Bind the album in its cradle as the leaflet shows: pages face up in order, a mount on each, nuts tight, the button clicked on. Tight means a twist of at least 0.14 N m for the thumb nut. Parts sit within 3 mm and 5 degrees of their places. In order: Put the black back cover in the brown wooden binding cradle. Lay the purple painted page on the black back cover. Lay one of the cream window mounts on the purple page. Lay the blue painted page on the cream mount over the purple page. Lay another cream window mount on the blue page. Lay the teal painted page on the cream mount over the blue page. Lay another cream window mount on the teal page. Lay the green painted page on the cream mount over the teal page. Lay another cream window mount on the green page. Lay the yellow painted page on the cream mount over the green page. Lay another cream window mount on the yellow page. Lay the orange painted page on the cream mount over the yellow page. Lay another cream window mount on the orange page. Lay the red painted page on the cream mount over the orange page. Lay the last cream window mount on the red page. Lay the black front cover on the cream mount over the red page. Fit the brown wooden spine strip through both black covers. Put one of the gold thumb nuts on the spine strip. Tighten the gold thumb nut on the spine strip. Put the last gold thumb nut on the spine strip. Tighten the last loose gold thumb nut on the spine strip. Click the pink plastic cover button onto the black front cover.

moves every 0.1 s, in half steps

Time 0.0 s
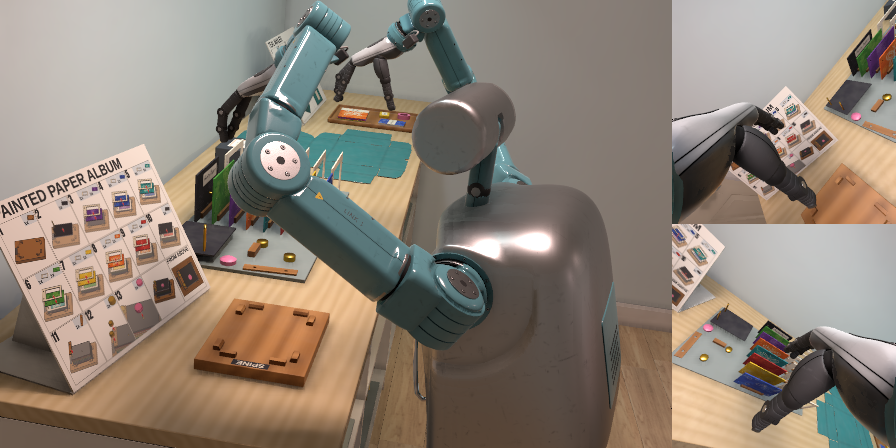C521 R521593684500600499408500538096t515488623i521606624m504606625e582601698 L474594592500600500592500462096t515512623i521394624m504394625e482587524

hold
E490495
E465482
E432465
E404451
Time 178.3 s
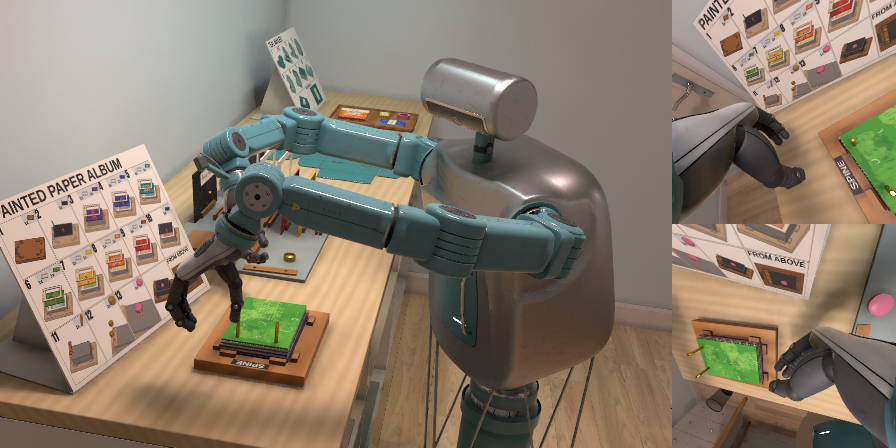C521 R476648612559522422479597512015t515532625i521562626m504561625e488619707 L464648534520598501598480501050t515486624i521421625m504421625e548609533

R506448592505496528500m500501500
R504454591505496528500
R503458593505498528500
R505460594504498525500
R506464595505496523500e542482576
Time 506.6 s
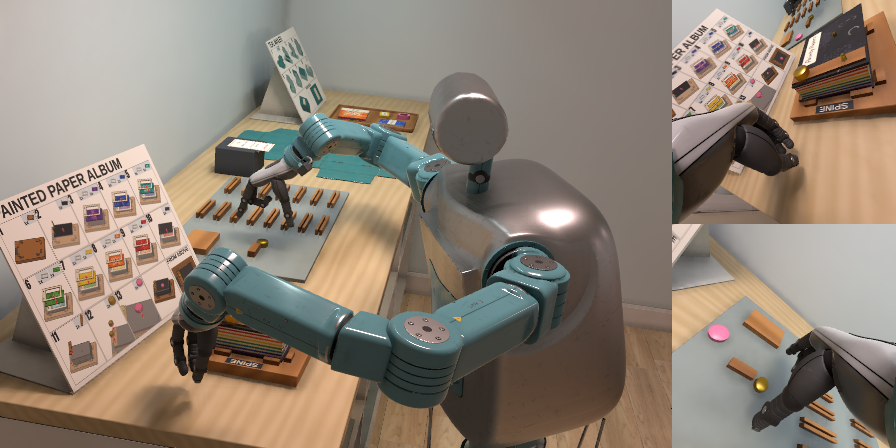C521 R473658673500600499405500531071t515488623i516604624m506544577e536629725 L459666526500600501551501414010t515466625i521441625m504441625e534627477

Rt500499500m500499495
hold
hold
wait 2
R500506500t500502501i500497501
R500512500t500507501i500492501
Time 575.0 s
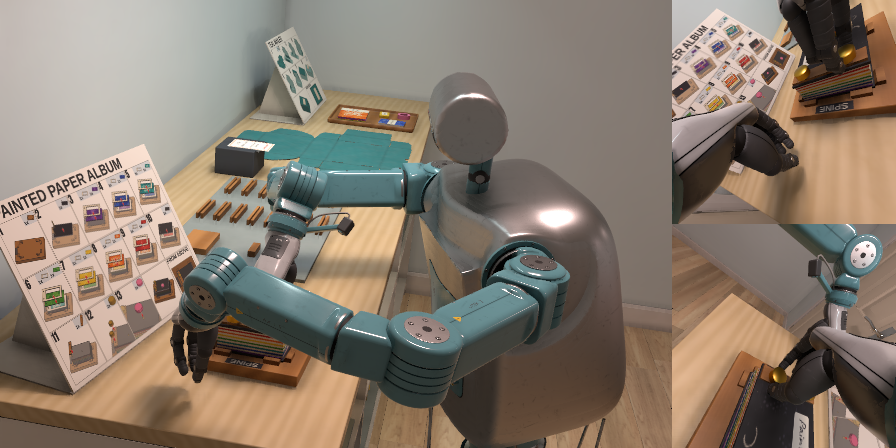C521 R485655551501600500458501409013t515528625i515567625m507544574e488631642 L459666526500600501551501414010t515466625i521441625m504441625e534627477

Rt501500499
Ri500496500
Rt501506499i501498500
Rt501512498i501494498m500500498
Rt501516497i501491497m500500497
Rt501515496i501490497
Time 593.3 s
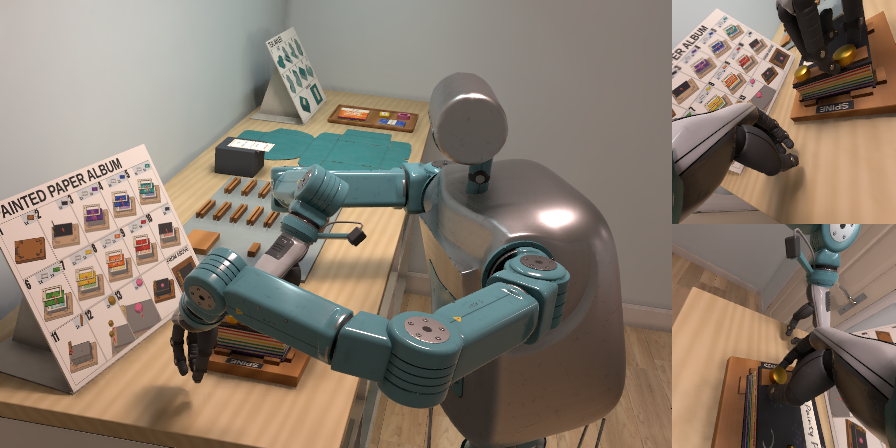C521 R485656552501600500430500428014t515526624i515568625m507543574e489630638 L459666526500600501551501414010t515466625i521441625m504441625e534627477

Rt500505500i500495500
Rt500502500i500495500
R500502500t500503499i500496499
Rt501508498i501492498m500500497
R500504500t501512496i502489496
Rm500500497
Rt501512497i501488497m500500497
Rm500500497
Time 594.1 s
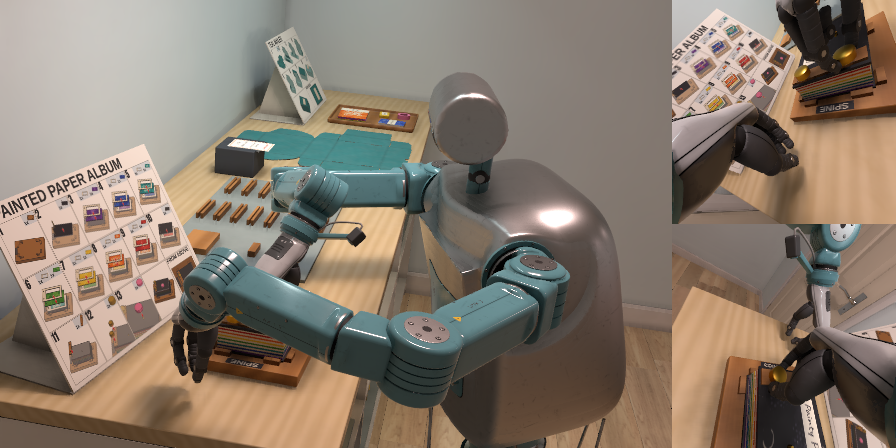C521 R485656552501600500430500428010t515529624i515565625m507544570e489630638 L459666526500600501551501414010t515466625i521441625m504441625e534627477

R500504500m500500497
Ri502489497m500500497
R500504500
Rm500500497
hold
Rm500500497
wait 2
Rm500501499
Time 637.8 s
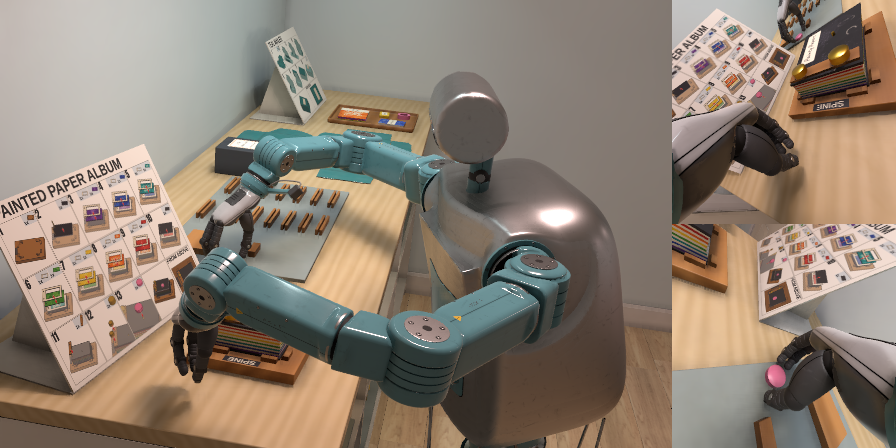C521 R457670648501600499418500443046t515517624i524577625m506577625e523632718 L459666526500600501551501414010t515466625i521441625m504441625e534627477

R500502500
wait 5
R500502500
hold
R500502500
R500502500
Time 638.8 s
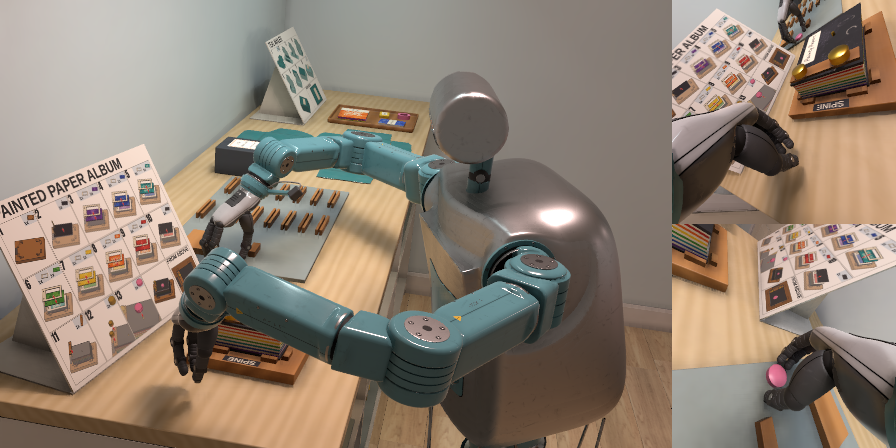C521 R457671648501600499418500443046t515517624i524577625m506577625e523632718 L459666526500600501551501414010t515466625i521441625m504441625e534627477

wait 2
Rt500503500i500497500m500497500
Rt500505500i500495500m500495500
Rt500505500m500495500
Rt500505500i500495500m500495500
R500502500t500504500i500495500m500495500
Rt500504500i500495500m500495500
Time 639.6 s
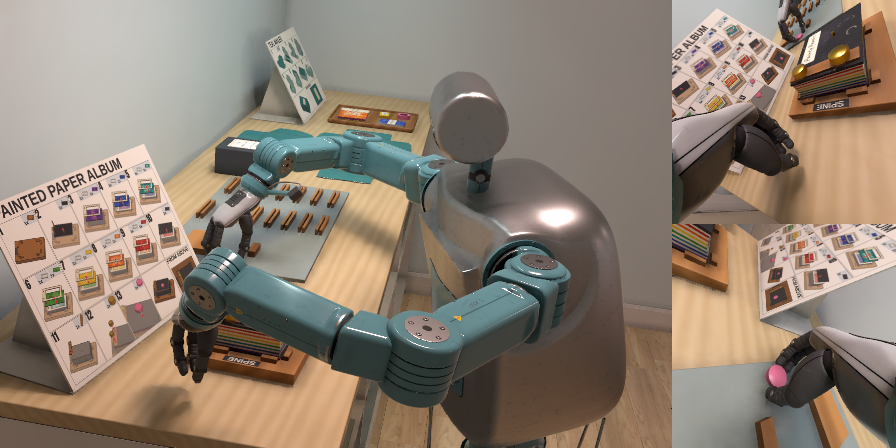C521 R457671648500600499418500443033t515522624i524571625m506570625e523632718 L459666526500600501551501414010t515466625i521441625m504441625e534627477

Rt500504500i500495500m500495500
Rt500505500i500495500m500495500
Rt500502500i500499500m500499500
Rt501508498i499498499m500498499
R500502500t501514496i499495498m500495497
Rt502517495i499493498m500493497
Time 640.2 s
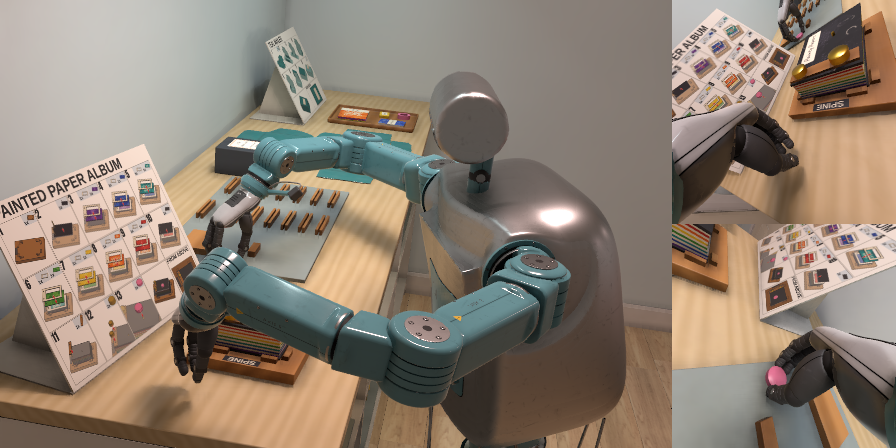C521 R457671648501600499418500443029t515524625i524568625m506567625e523632718 L460666526500600501551501414010t515466625i521441625m504441625e534627477

hold
Rt501515496i499492498
Rm500492498
R500500500
R500498500
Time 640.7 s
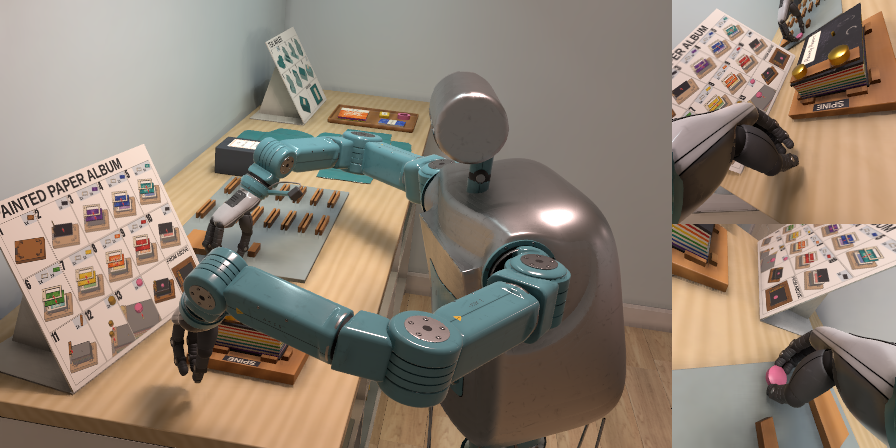C521 R457671648501600499418500443027t515525624i524567625m506567625e523632718 L459666526500600501551501414010t515466625i521441625m504441625e534627477

R500494500
R500490500
R500488500
R500486500
R500486500
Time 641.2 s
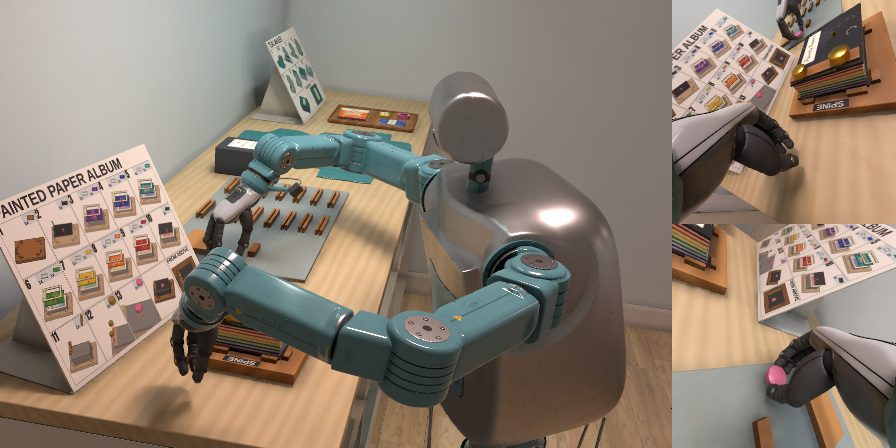C521 R458669648501600499418500443027t515525624i524567625m506567625e523631718 L459666526500600501551501414010t515466625i521441625m504441625e534627477

R500488500
R500490500
R498492500
R498494500
hold
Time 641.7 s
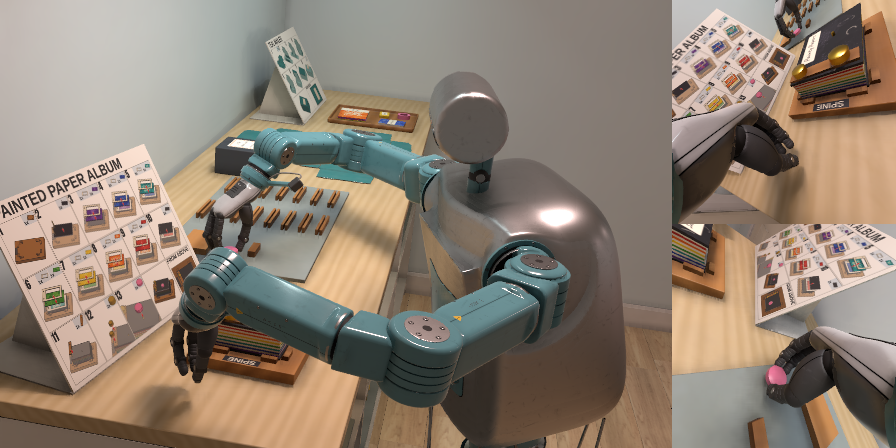C521 R457666648501600499418500443027t515525624i524567625m506567625e522631718 L459666526500600501551501414010t515466625i521441625m504441625e534627477

hold
hold
R504486494
R507468490
R513450481
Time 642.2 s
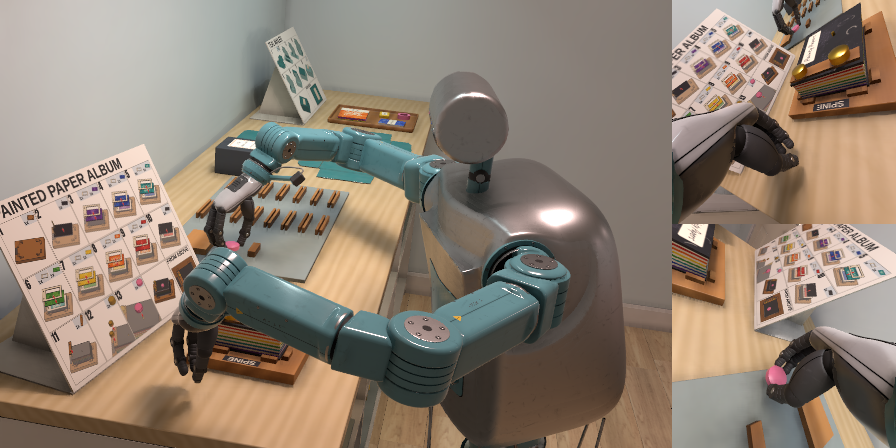C521 R458662647501600499418500443027t515525624i524567625m506567625e521630717 L459666526500600501551501414010t515466625i521441625m504441625e534627477

R516442471
R517450457
R521466443
R522478435
R524482428e456484461
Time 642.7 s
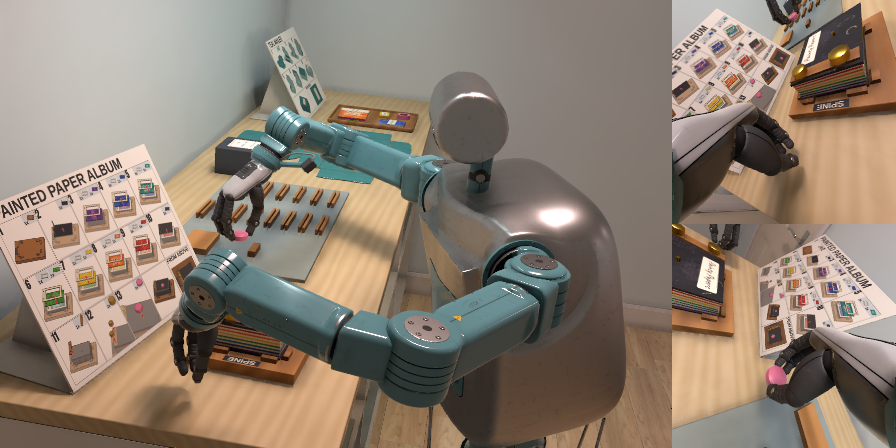C521 R463652635501600499418500443027t515525624i524567625m506567625e513627711 L459666526500600501551501414010t515466625i521441625m504441625e534627477

R524484426500498500500
R526486426
R526488426t500515497m500492497
R526488426
R526490426
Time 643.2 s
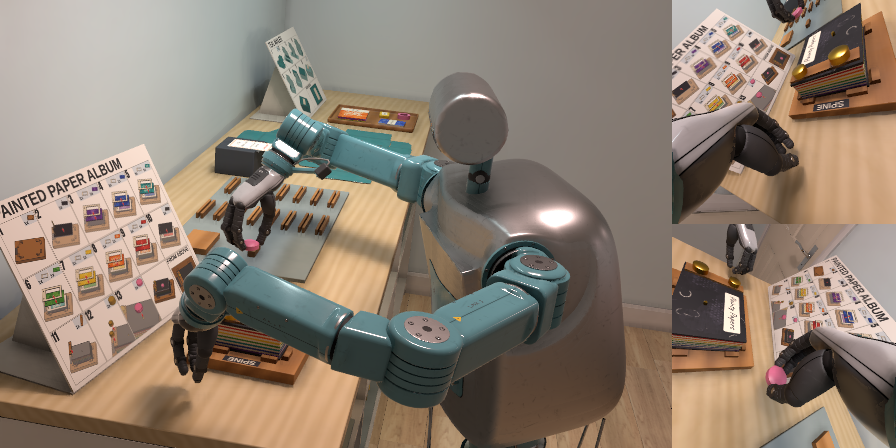C521 R471648613501600500418500442027t515525624i524567625m507567625e501623697 L459666526500600500551501414010t515466625i521441625m504441625e534627477

R528492426
R530496428
R530500428e472482436
R530502428
R534504430
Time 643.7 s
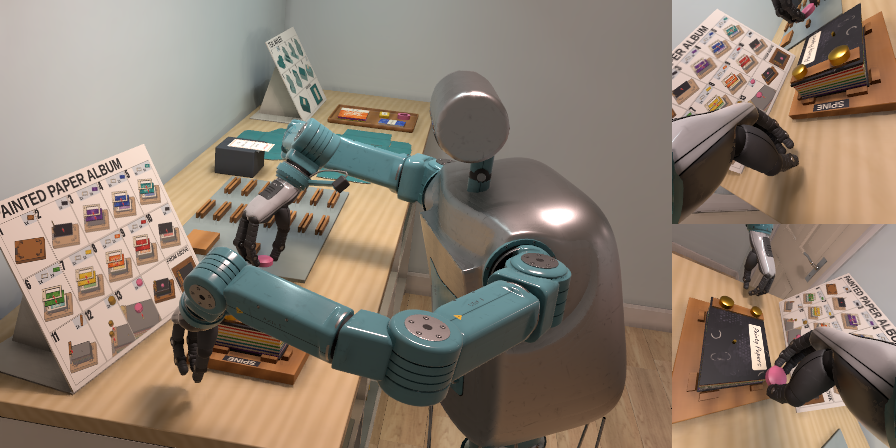C521 R479647593500600500418500442027t515525624i524567625m507567625e492619680 L460666526500600501551501414010t515466625i521441625m504441625e534626477

R534508430
R530508430
R522510437
R517514445
R507516457
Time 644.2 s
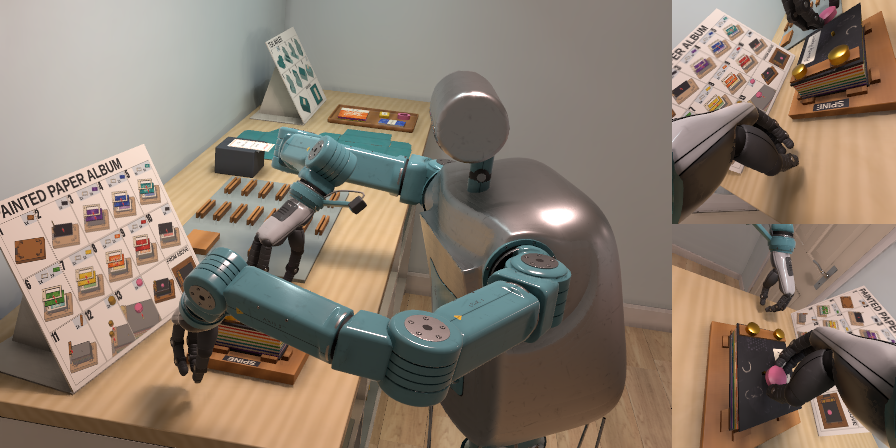C521 R485650577501600500418500442027t515525624i524567625m507567625e488618662 L459666526500600501551501414010t515466625i521441625m504441625e534626477

R502512472
R501506486
Re500494498
hold
hold
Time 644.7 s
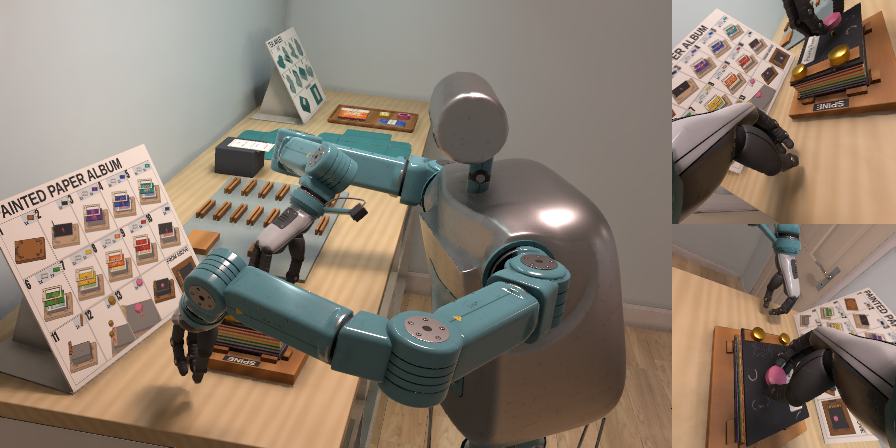C521 R485651574501600499418500442027t515525624i524567625m507567625e488618658 L459666526500600501551501414010t515466625i521441625m504441625e534627477

hold
R500500500
hold
R500504500
R500504500
R498506500
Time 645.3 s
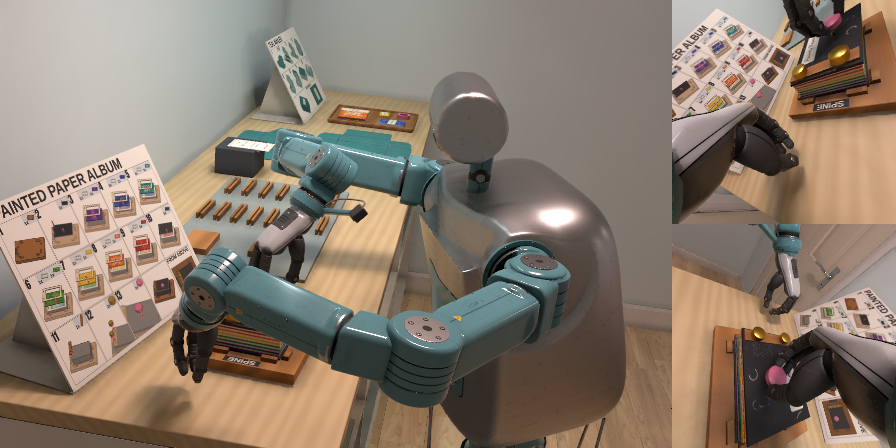C521 R485652574501600499418500442027t515525624i524567625m507567625e488618658 L459666526500600501551501414010t515466625i521441625m504441625e534627477

R498508500
R500508500
R500506500
R500504500
R500504500
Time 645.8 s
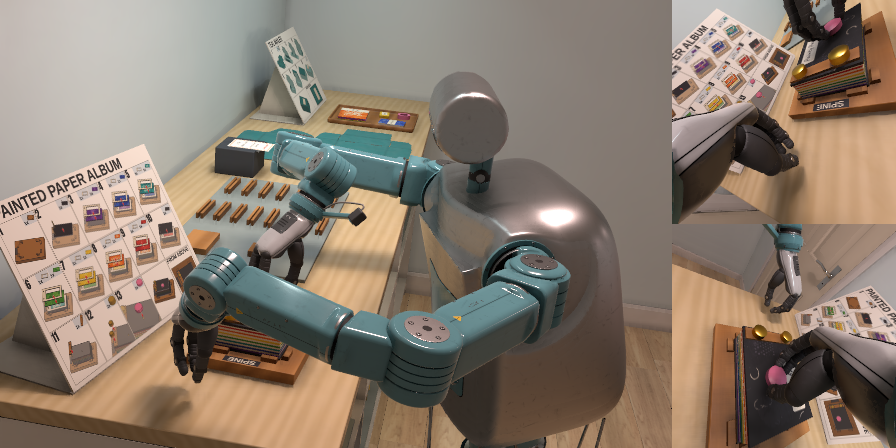C521 R485654574501600499418500442027t515525624i524567625m507567625e488619658 L459666526500600501551501414010t515466625i521441625m504441625e534627477

hold
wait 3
R500502500
R500504500
R500506500
R500506500
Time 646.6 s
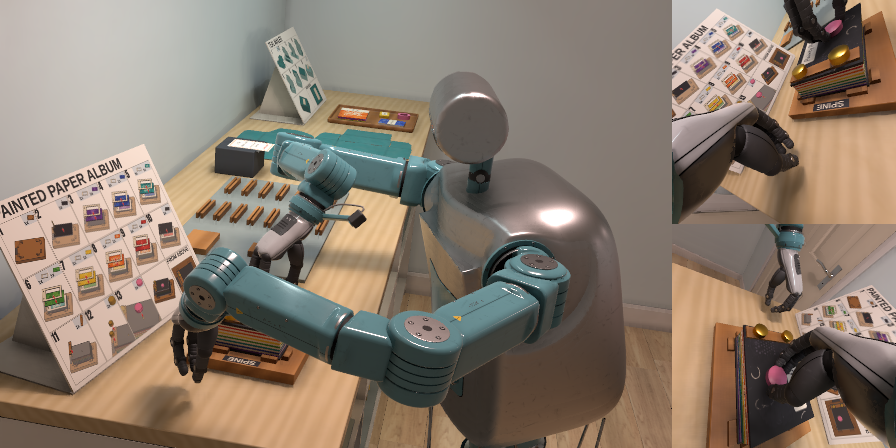C521 R485654574500600499418500442027t515525624i524567625m507567625e488620658 L459666526500600501551501414010t515466625i521441625m504441625e534627477

R500506500
R500504500
R500504500
R500504500
R500504500
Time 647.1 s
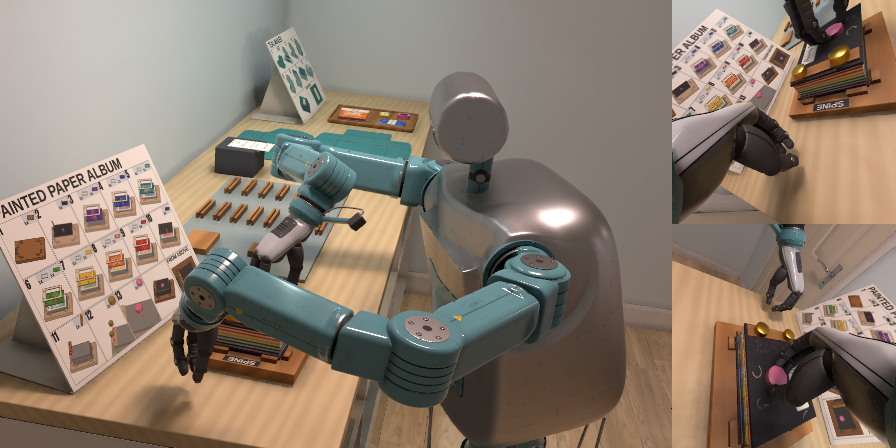C521 R485656574500600499418500442027t515525624i524567625m507566625e488620658 L459666526500600501551501414010t515466625i521441625m504441625e534627477

R500506500t502515496
hold
R500504500
hold
hold
R500500500
R500502500
hold
R500500500
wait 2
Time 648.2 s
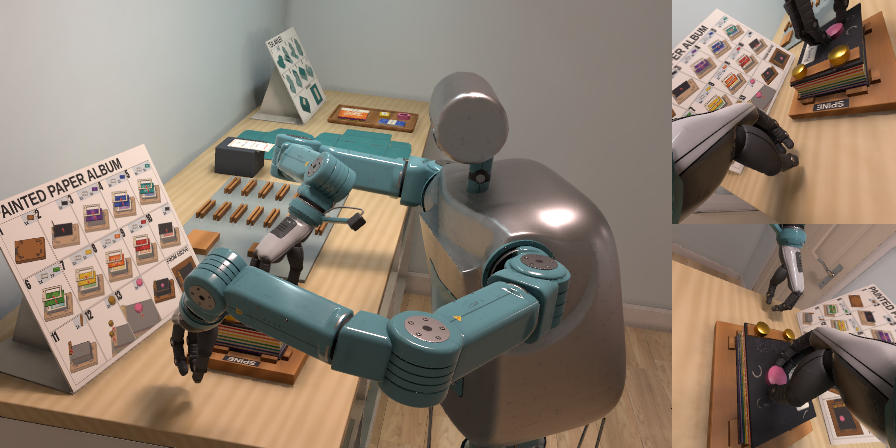C521 R485656574501600499418500442027t515525624i524567625m507566625e488621658 L459666526500600501551501414010t515466625i521441625m504441625e534627477

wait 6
R500498500
hold
R500498498
hold
R500498500
hold
hold
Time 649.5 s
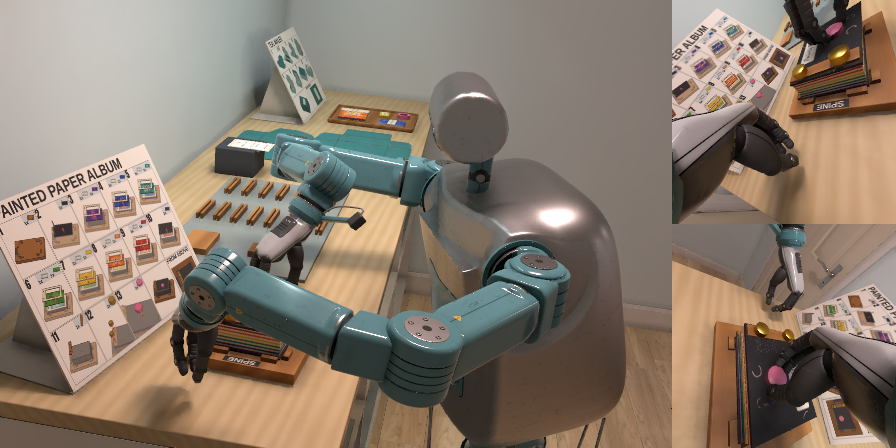C521 R485655574501600499418500442027t515525624i524567625m507566625e488620658 L459666526500600501551501414010t515466625i521441625m504441625e534627477

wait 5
R498500500
hold
R498502500
hold
R498502500
hold
R500502500
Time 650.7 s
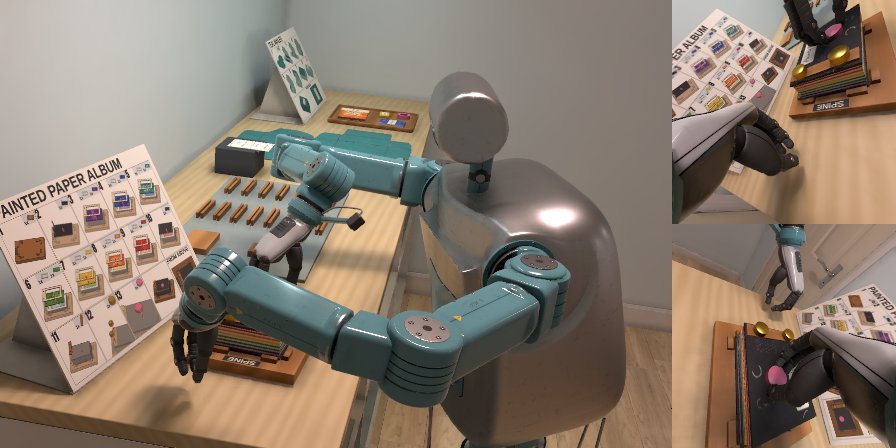C521 R485656574501600499418500442028t515524624i524567625m506567625e488621659 L459666526500600501551501414010t515466625i521441625m504441625e534627477

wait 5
Rt501508498i500497499m499496498
Rt500499500i500499500m500499500
Ri500501500m500501500
Rt500498500i500502500m501502500
Rt500498500i500503500m500503500
Rt500497500i500503500m500503500
Rt500491500i500508500m500510500
Rt500491500m500511500
Rt500491500i499506500m500511500
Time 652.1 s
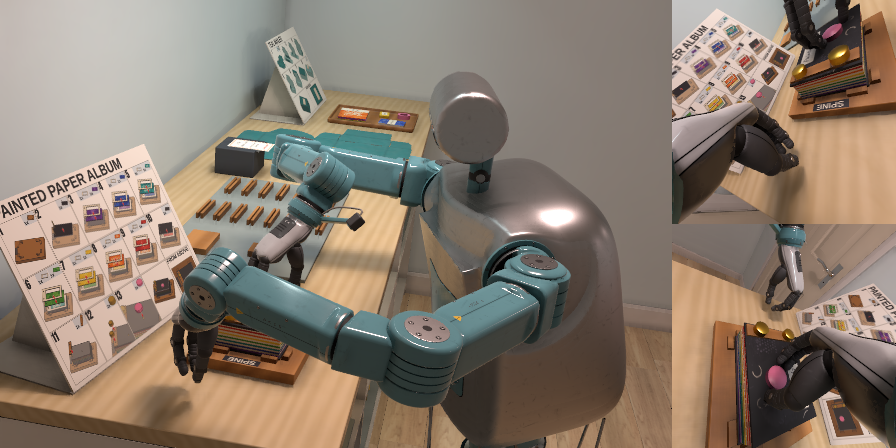C521 R485656574501600499418500442046t515516624i524576625m507577625e488621659 L459666526500600501551501414010t515466625i521441625m504441625e534627477

Rt500494500
hold
Rt500501500
Rt500503500
Rt501509500i500497500m500497500
Rt501514498i500494499m500494499
R498494500t501515498m500493499 L504492498t500502500i500498500m501498500
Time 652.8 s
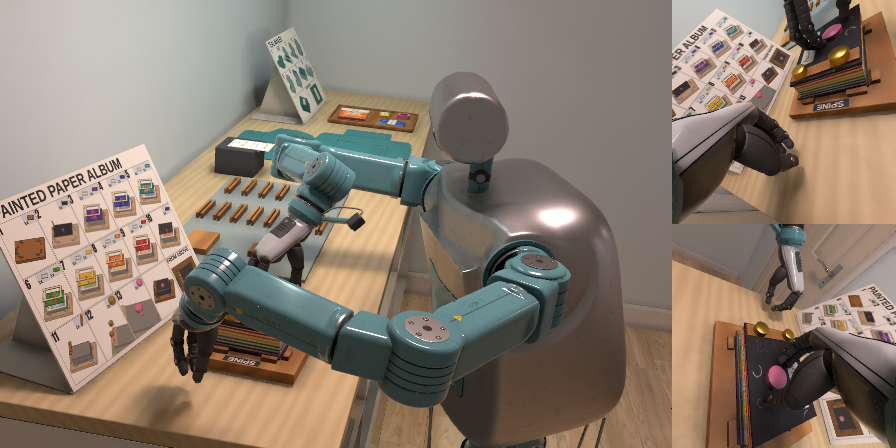C521 R485656574501600499418500442047t515516624i523576625m507580625e488621659 L460666526500600501551501414010t515466625i521441625m504441625e534627477

R500478500t500508499i500499500 L510480493
R500460508t500501500m500498500 L517464487500498500500t500505500i500495500m500495500
R499452520500502500500t500493501i500505501m500503501 L525452482500496500500m500496500
R498456540502506500500t499489501i500506500m500505501 L527450480500492500500t500505500i500496500m500496500
R500468560502510500500t499485501i500510500m500509501 L525460478500484500500t500506499i500494500m500494500
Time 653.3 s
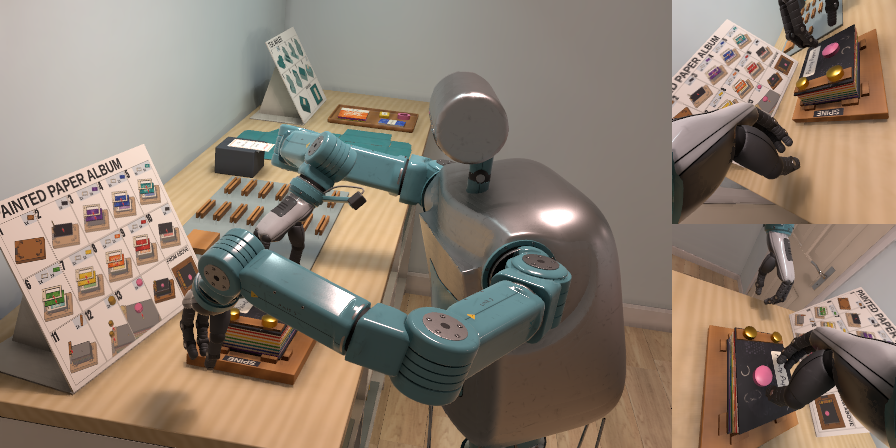C521 R485647577501600499418500443038t516523623i523575625m507576625e488616662 L464658523500600501553501415019t515470625i521436625m504436625e539623474

R500478572500512500500t500492501i500504500m500503500 L523468479500478500500i500496500m500496500
R501480576500512500500t500491500i500507500m500506500 L523472481500476500500t500508500i500492500m500492500
R499482576500512500500t500497500i500502500m500502500e520488567 L521472481500474500500t500504500i500497500m500497500
R497484576502514500500t500493500i500507500m500507500 L521474481500474498500t500508500i500492500m500492500
R497486576502514498500t500497500i500503500m500503500 L521476481500476498500t500504500i500496500m500496500
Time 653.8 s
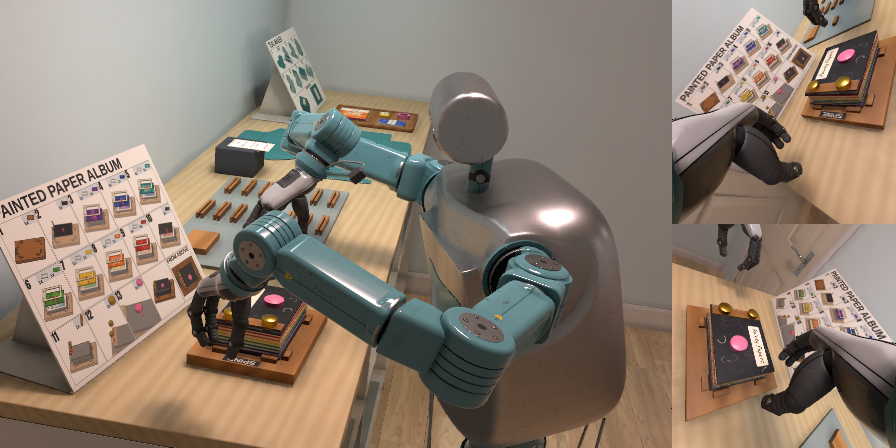C521 R484641599500600499411500454060t515509624i524585625m507584625e493614679 L470649517499600500571501430036t515479624i521428625m504428625e547620469

R497486576502514498500t500494500i500505500m500506500 L523478479500476500500t500509500i500491500m500492500e533486486
R495486576502514500500t500497500m500503500 L525478478500474500500t500504500i500497500m500497500
R492486575500514500500t500496500i500504500m500504500 L527478480500474500500t500508500i500493500m500493500
R490490575500514500500t500497500i500503500m500503500 L525482480500476500500t500503500i500497500m500497500
R487492577502514500500t500497500 L525482480500476500500t500508500i500492500m500492500
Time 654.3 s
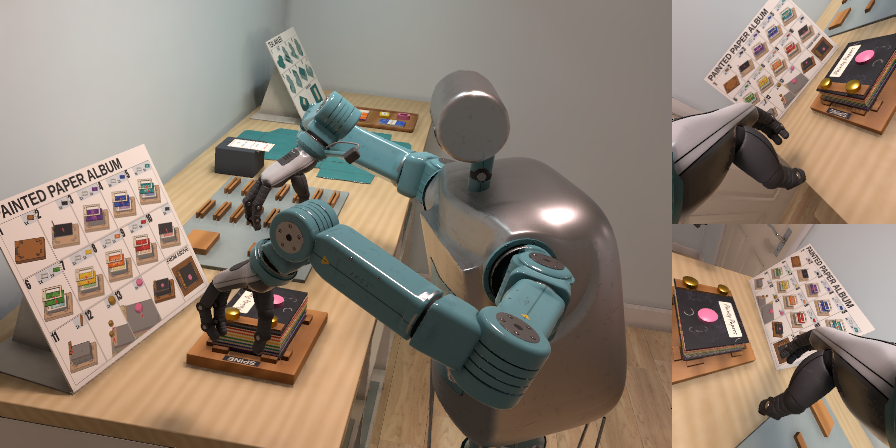C521 R483638619500600499406500466073t515503624i524591625m507591625e502615696 L477643512499600500586501448055t515488624i521418625m504418625e556618465

R489490577502514500500t500497500i500502500m500503500 L529480480500474500500t500503500i500497500m500497500
R488490575500514500500 L531482482500474500500t500508500i500493500m500492500
R488492569500514500500t500498500i500502500 L527486484500476498500t500503500i500498500m500497500
R490492563502512498500 L523488485500480498500t500508500i500493500m500493500
R491492551502510498500i500502500m500501500 L519490487500484500500t500503500i500497500m500498500
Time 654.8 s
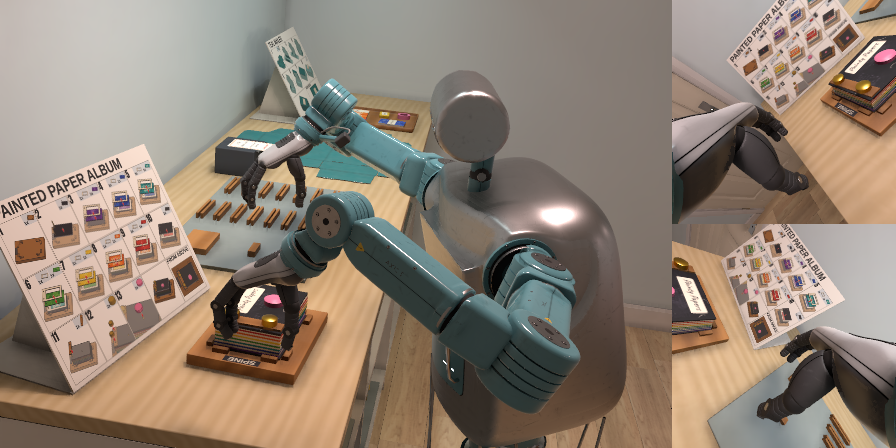C521 R480635638501600500403501478079t515500624i524593625m507593625e513617710 L484639507500600500595501469069t515495624i521412625m504411625e564617463

R494494538500508500500i500501500 L513492491500488500500t500505500i500494500m500495500
R497498524 L508496496500492500500
R499500510500502500500 L504498498m500497500
hold
hold
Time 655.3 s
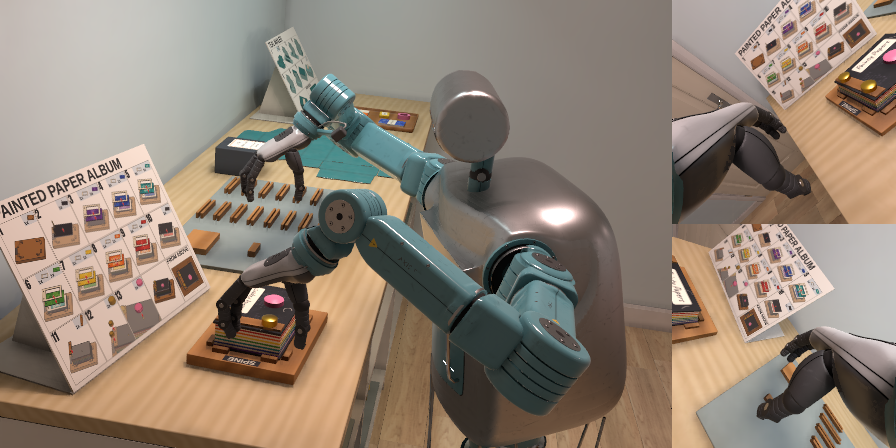C521 R479634644501600499402501481080t515500624i524594625m507594625e517618713 L486637506499600500597501475079t515500624i521406625m504406625e566617462

hold
hold
hold
hold
hold
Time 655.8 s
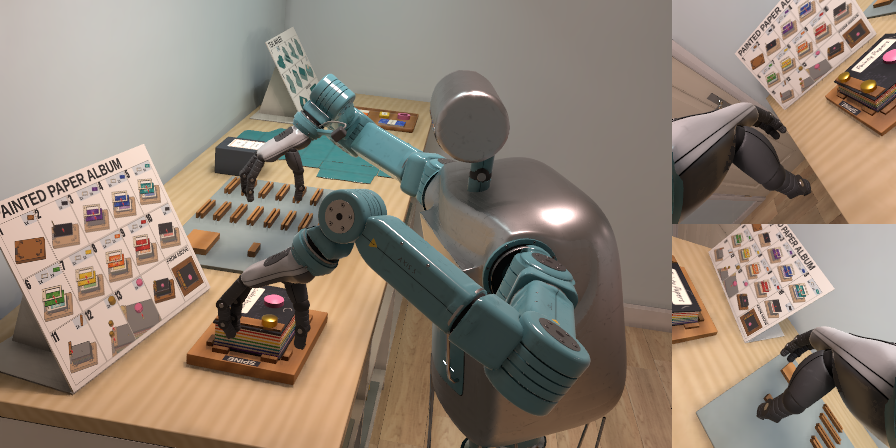C521 R479634644501600500402501481080t515500624i524594625m507594625e516618713 L486637506499600500597501475079t515500624i521406625m504406625e566617462

hold
hold
hold
hold
hold
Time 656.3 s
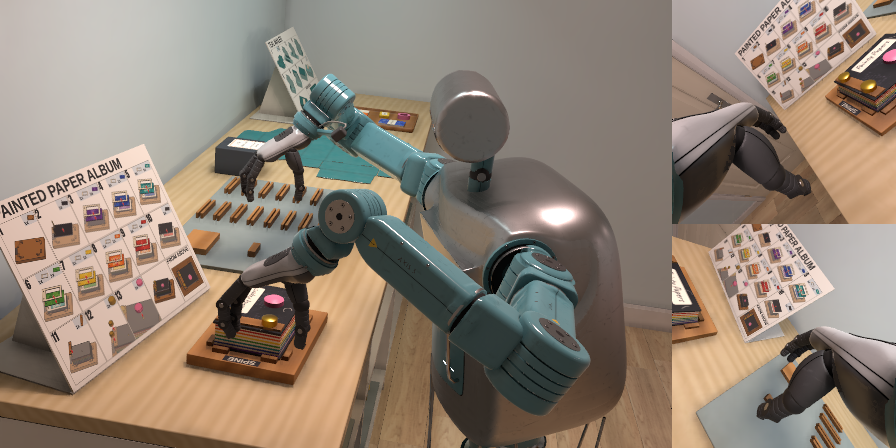C521 R479634644501600500402501481080t515500624i524594625m507594625e516618713 L486637506499600500597501475079t515500624i521406625m504406625e566617462

done
